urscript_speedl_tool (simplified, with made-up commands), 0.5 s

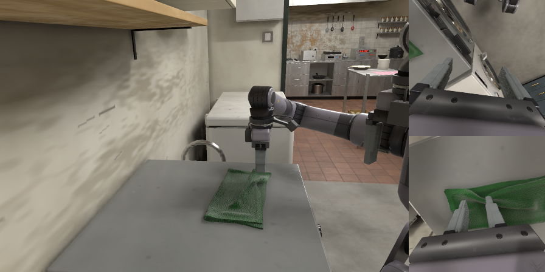R 156 365 821, 1 100 -1, -24 0 -97, 36. L 328 214 464, 0 100 0, 58 0 -82, 94. Camera 434, -1 31 95, 100 4 0

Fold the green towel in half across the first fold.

right: speedl(in_tool([-0.062, 0.211, 0.004, 0.00, 0.00, 0.02]), a=5)
right: rq_move(158)
left: speedl(in_tool([0.000, 0.000, 0.000, 0.00, 0.00, 0.00]), a=5)
left: rq_move(0)
